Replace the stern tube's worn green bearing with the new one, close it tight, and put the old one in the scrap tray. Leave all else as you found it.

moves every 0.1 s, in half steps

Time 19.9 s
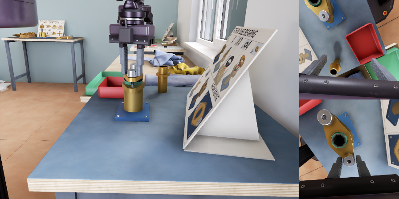C518 R489537409500600500589500454034e465433347 L487522467500600500417500556110e447437527

R497500500499614498500
R497500500500614500500
R497498500500614500500e506524492
R499498498500612500500
R499498498500614500500
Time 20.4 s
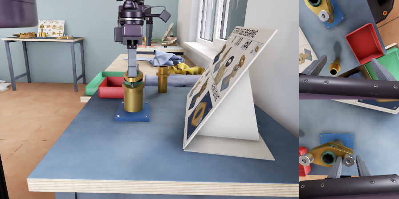C518 R489537409500600500511500401034e467440344 L487522467500600500417500556110e447437527

R496500498500614500500e503506503
R496500498500614500500
R497498500500614500500e501498504
R499498498500614500500e500496503
R499498498500614500500e501502504
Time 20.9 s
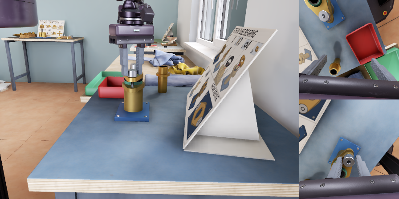C518 R489537409500600500417500445034e467441344 L487522467500600500417500556110e447437527

R499500498500614500500e501500504
R499500498500614500500
R497498500500614500500e501500504
R496498498500614500500e501498504
R496498498500612500500e501502502
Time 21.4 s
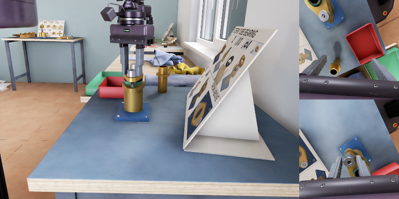C518 R489537409500600500418500558034e467442344 L487522467500600500417500556110e447437527

R497500497500606500466e501500504
R499500498500566500500
hold
hold
R497498497500500500500
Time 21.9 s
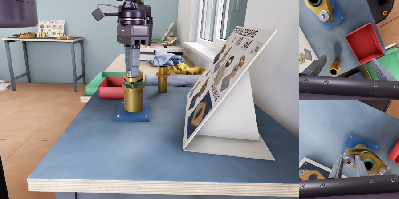C518 R489537409500600500456500590030e467442344 L487522467500600500417500556110e447437527

hold
R497498497500492500500
R497498497500452500500
R497498497500408500500e496480511
R497498497500390500500
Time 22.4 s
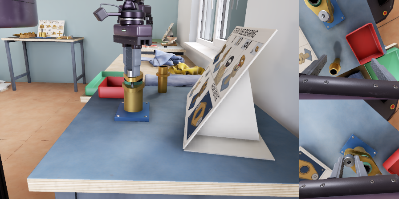C518 R489537409500600500428500569026e467439344 L487522467500600500417500556110e447437527

R497498497500386500500e494474515
R496498498500386500500
R496498498500386500500e494474518
R496498498500386500500
R496498498500386500500e493474519
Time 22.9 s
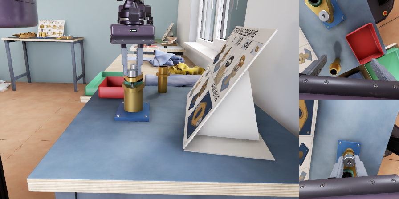C518 R489537409500600500405500468026e465432348 L487522467500600500417500556110e447437527

R496498498500386500500
R496498498500386500500e491472523
R496498498500386500500
R496498498500386500500e497490513
R496498498500386500500
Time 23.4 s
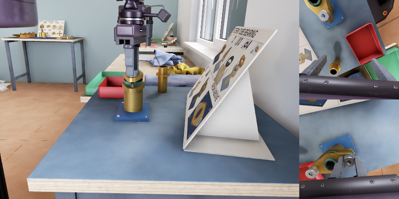C518 R489537409500600500485500401026e462425352 L487522467500600500417500556110e447437527

R496498498500386500500e499498506
R496498498500386500500e503506500
R496498498500386500500e503504500
R496498498500386500500e501500504
R497498497500384500500e501500504
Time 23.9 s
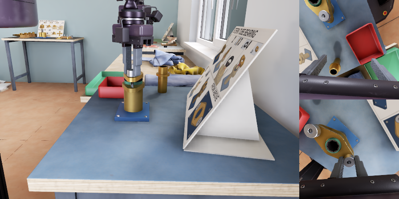C518 R489537410500600500580500440026e462425353 L487522467500600500417500556110e447437527

R497498497500384500500e503506497
R497498497500386500500e503504500
R497498497500386500500e501502502
R497498497500386500500e503504503
R497498497500386500500e500500503
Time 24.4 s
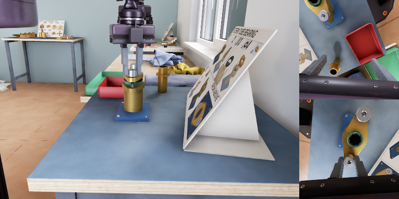C518 R489537410500600500594500535026e462425353 L487522467500600500417500556110e447437527

R497498497500394500500
R497498497500434500500
R497498497500478500500
hold
hold
R497498497500500500510
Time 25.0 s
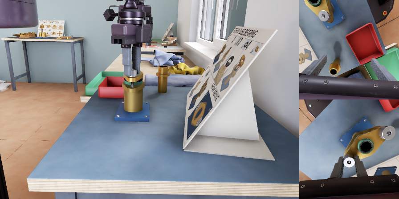C518 R489537410500600500556500583026e461423354 L487522467500600500417500556110e447437527

R497498497500500500508
hold
hold
hold
hold
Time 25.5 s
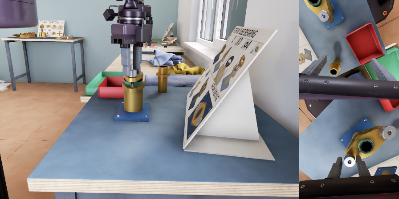C518 R489537409500600500556500583034e461423354 L487522467500600500417500556110e447437527

R497500500500526500500
R497500500500572500500
R499498498500604500500
R497498497500614500500
R497500497500614500500
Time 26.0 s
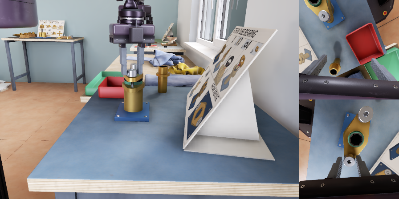C518 R489537409500600500596501528034e463428350 L487522467500600500417500556110e447437527

R499500498500612500500e511526488
R497498500500614500500
R497498500499614498500
R499500498499614498500
R499500498500614500500e508526491
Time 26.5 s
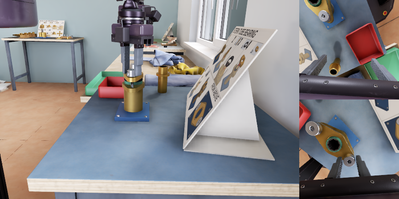C518 R489537409500600500569500428034e466436346 L487522467500600500417500556110e447437527

R496500498500614500500
R497498500500614500500
R499498498500614500500
R499498498499614498500e503506503
R497500497499614498500e500496503
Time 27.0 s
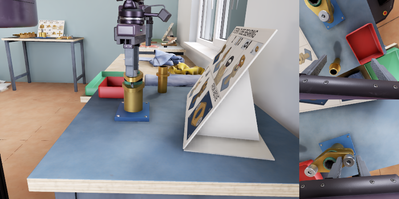C518 R489537409500600500467500405034e467442344 L487522467500600500417500556110e447437527

R496500498500612500500e500500500
R497498500500614500500e501500504
R499498498500614500500e503504503
R499498498500614500500e501500504
R499500498500614500500e501504502
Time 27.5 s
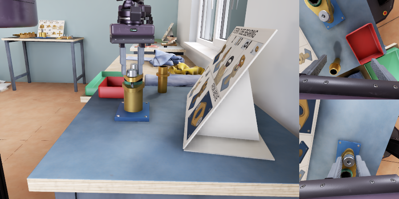C518 R489537409500600500403500474034e467441344 L487522467500600500417500556110e447437527

R497500500500614500500e501500504
R496498498500614500500e501500502
R496498498500614500500e501500502
R499500498500614500500e501500502
R499500498500588500466
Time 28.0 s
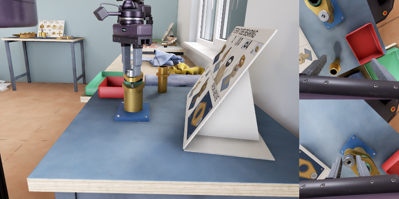C518 R489537409500600500433500574034e467441344 L487522467500600500417500556110e447437527

R499498498500542500500
hold
hold
hold
hold
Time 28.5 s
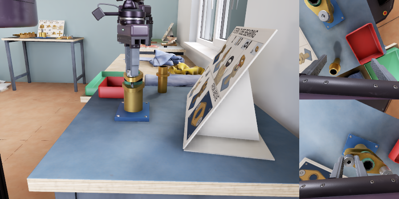C518 R489537409500600500457500590026e467442344 L487522467500600500417500556110e447437527

R497498497500474500500
R497498497500428500500e496482508
R497498497500396500500
R497498497500386500500
R497498497500386500500e495474512
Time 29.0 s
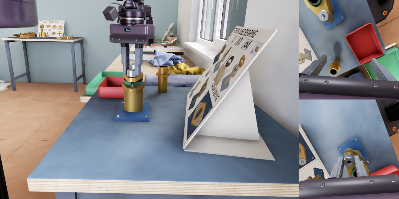C518 R489537409500600500409500542026e466438345 L487522467500600500417500556110e447437527

R496498498500386500500
R496498498500386500500e493472516
R496498498500384500500
R496498498500384500500e491472518
R496498498501386502500
